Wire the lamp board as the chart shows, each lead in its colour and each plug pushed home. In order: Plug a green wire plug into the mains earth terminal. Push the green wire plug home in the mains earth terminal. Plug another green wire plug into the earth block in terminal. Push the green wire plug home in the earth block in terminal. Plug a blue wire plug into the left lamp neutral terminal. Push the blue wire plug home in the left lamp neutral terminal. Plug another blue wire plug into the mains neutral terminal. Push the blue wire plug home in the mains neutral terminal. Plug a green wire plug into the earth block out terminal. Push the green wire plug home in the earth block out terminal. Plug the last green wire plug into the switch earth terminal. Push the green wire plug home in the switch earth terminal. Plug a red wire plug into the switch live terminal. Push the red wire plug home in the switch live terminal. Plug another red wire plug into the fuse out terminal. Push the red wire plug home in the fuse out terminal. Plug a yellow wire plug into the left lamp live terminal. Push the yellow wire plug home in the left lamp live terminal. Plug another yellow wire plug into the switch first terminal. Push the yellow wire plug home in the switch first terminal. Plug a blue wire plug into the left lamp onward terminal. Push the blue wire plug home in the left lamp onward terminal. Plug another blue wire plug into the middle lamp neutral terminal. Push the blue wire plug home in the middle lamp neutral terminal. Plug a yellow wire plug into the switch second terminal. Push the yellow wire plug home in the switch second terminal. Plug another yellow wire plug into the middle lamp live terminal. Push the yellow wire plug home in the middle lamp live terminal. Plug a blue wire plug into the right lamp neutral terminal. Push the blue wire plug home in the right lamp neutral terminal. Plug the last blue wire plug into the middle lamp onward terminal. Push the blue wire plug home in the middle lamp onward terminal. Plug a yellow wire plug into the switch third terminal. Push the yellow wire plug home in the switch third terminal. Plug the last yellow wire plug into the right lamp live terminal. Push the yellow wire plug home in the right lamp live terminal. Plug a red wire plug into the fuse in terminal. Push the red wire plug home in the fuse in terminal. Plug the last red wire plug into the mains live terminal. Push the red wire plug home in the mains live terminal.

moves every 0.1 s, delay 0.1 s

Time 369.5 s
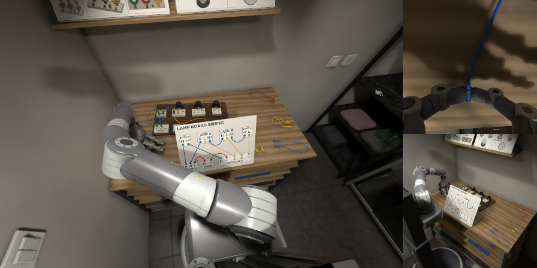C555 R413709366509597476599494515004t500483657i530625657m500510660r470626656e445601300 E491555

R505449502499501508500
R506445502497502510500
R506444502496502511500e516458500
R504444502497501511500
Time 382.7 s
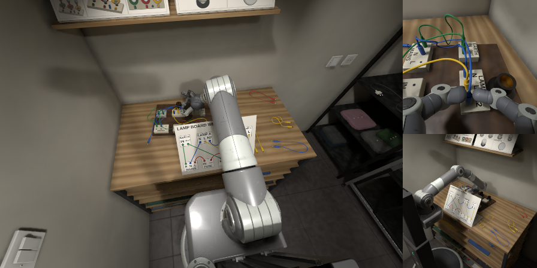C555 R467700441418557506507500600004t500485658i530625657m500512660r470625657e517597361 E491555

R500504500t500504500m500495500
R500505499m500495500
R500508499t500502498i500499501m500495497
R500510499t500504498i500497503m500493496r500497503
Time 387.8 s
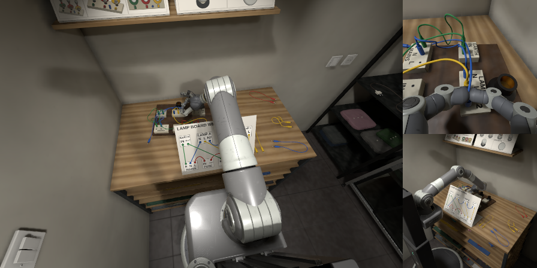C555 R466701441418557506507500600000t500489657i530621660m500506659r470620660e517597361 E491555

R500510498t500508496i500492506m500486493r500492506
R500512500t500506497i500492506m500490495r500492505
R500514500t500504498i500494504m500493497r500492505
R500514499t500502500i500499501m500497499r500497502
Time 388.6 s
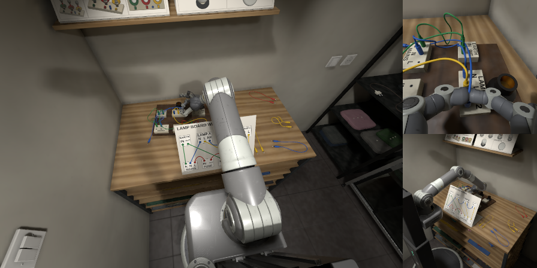C555 R465701442418557506508500600000t500488656i530611667m500506657r470610668e516599362 E491555

hold
R501514498i500502499r500502499
R501515497
R502515498
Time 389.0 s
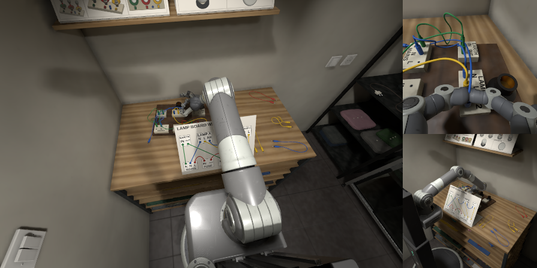C555 R466701442418557507508500600000t500489656i530615664m500506657r470614665e516599362 E491555

R503515499
R503515500
R502515501
R501515500
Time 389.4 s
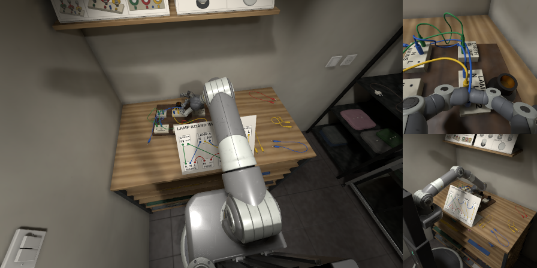C555 R466701442418557506508500600000t500488656i530616664m500506657r470615665e516599362 E491555

R500515499
R501515497
hold
R502515498
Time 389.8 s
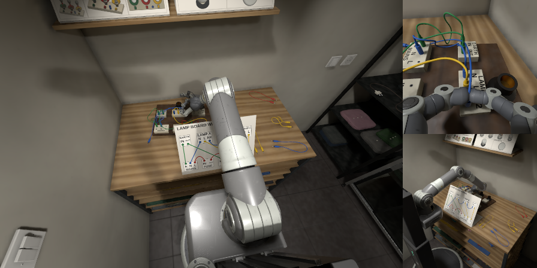C555 R466701442418557507508500600000t500488656i530616664m500507658r470615665e516599362 E491555

R502516499
hold
hold
R501511499t500502500i500501499m500497500r500501499
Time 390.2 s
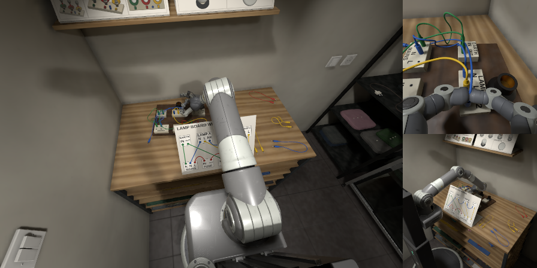C555 R466702442418557507508500600000t500488656i530616664m500507658r470615665e516599362 E491555

R501508499t500498501i500504497m500502501r500504496
R501506498t500495502i500508494m500507502r500508493
R501503498t500494502i500508494m500509502r500508493
R500498499t500494502m500507502
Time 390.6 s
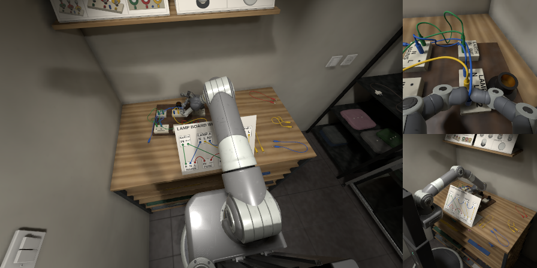C555 R466702441419558506508500600003t500485657i530622660m500511659r470620660e516598361 E491555

R499492500t500496501i500502498m500505501r500503498
R499494499t500499500m500502500
hold
Ri500502498m500499500
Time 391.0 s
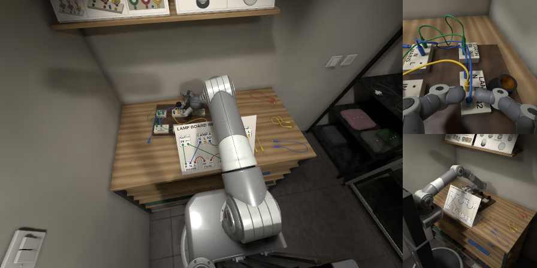C555 R466700440418557506507500600012t500481658i530623659m500517660r470625657e517596361 E491555

hold
Rt500505500i500502498m500496500
R500500500m500495500
Rm500495500
Rt500504500m500495500
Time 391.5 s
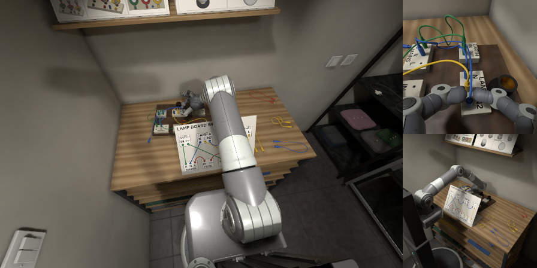C555 R466700440418557506507500600006t500484658i530622660m500514660r470625657e517596361 E491555

Rt500504500m500495500
Rm500494500
Rt500504500m500494499
R500503500t500502498m500495497
R500505500t500508495i500500499m500487492r500497503
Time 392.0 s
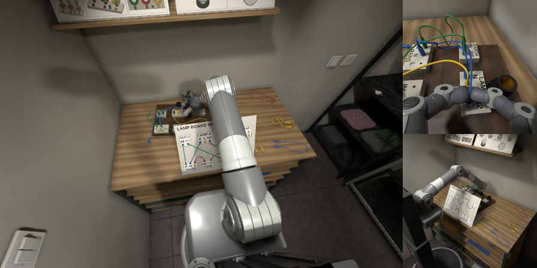C555 R466700440418557506507500600000t500488659i530621660m500510662r470625657e517597361 E491555

R500506500t500512492i500496503m500480487r500493506
R500507500t500513492i500493505m500479486r500492507
R500508500i500494505r500492506
R501509499t500511495i500496503m500483490r500492506
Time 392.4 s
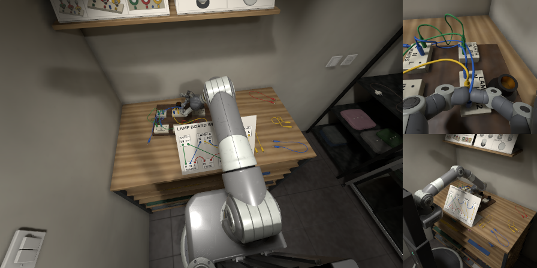C555 R466701441418557506507500600000t500489657i530614666m500507659r470619662e517598361 E491555

R501511500t500508497m500486493r500493505
R501513501t500506498i500501499m500490495r500493505
R501514500t500504499i500503497m500493497r500496502
R500514499t500502500i500506496m500495499r500501499
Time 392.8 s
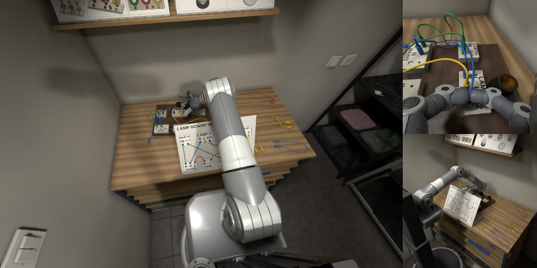C555 R465701442418557506507500600000t500489656i530610669m500507658r470610669e516599362 E491555

R500514499i500503498
R501514499t500503500i500500499r500504497
Rt500504500i500501499m500494498
Ri500500499m500493498r500501499
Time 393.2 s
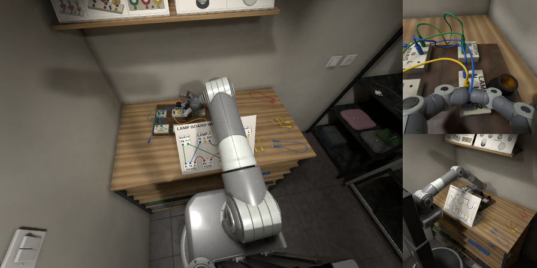C555 R465702442418557506508500600000t500488656i530614666m500508658r470611667e516599362 E491555

Rt500505500i500499501m500492498
Rt500505499i500497502m500491497r500499501
Rt500506499i500497502r500498501
Ri500497502m500490496r500497502
Ri500497502m500489496r500497502
Rt500507498i500497502m500489495r500497502
Ri500497502m500488495r500497502
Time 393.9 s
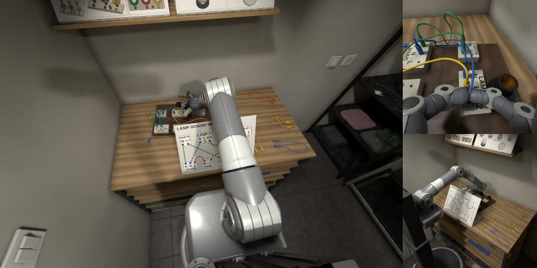C555 R465702442418557506508500600000t500489655i530608669m500507658r470608669e516599362 E491555

R501514498t500508498i500497502r500497502
R502514498i500497502m500487494r500497502
R503514499t500508497i500496502m500486493r500497502
R503514500t500509497m500485493r500497502
R502514501i500497502r500497502
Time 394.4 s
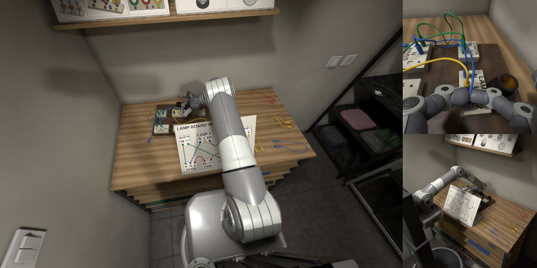C555 R465702442418557506508500600000t500489655i530604671m500507658r470605671e516598362 E491555

R501515501i500497501m500484492r500497501
R500515499t500510496i500497502m500483492
R500515498i500496502m500483491r500497501
R501515497t500511496m500482491r500497502
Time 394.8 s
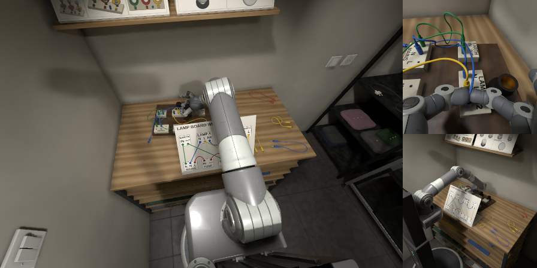C555 R465702442418557507508500600000t500489655i530601674m500507658r470601673e516599362 E491555

R502514498t500511495i500497501m500482490r500496502
R502514499i500497501m500481490r500496502
R502514500t500511495i500497501
Rr500498501
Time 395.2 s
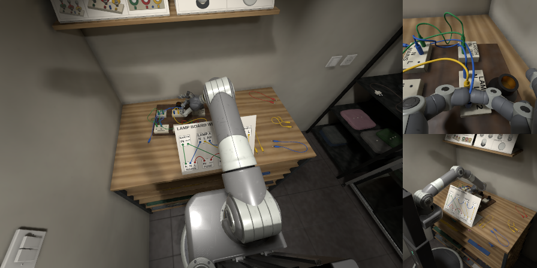C555 R465702442418557506508500600000t500490655i530597675m500507657r470597675e516598362 E491555

Ri500498501r500498501
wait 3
R502508499t500507499i500503499m500487496r500503499
R503501499t500488513i500514493m500508510r500515492
R510496499t500470518i500522487m500536519r500521488
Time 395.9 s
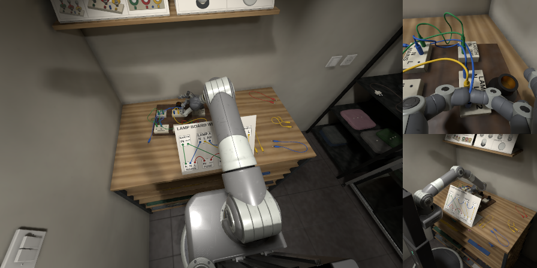C555 R465701441418557506508500600000t500489656i530596676m500506658r470596676e517598362 E491555

R517490498500500500500t500466518i500521487m500539516r500520488
R522481498500500498500t500465510i500516489m500536510r500515489e502482495
R524473496499499494500t500479504i500510492m500519504e499474492
R524465496498499489500t500489501m500509502r500505495e495466487
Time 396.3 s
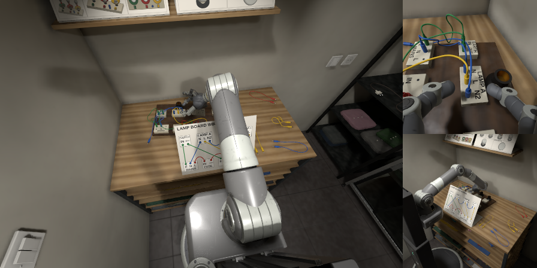C555 R472696440419559507508500600060t500459675i530620662m500543676r470619662e518592360 E491555

R525460498496499484500r500504496e486465483
R519461498493498476500t500499499e474471480
R510462499491498470500i500501499e465481481
R501460496492501470500
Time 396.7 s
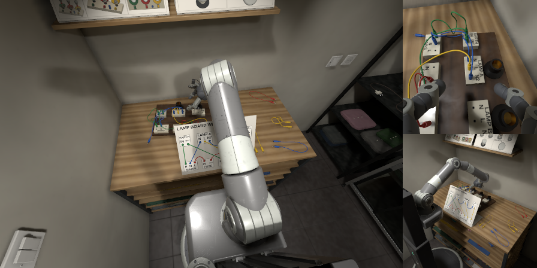C555 R483681439436577502507504600080t500447676i530624657m500551678r470621661e512578353 E491555

R491460489493504474500
R474471478495511483500r500505496
R459486471498519490500
R452497467499525493500e452482454
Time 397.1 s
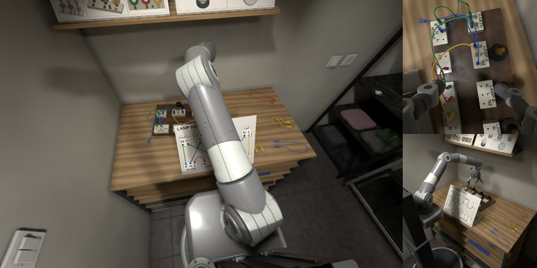C555 R480665434466594497519510598081t500447676i530623658m500551678r470621660e496569342 E491555

R452502467499528493500r500501499
R452506467498529493500
R452508468498530493500
R453509468497531493500
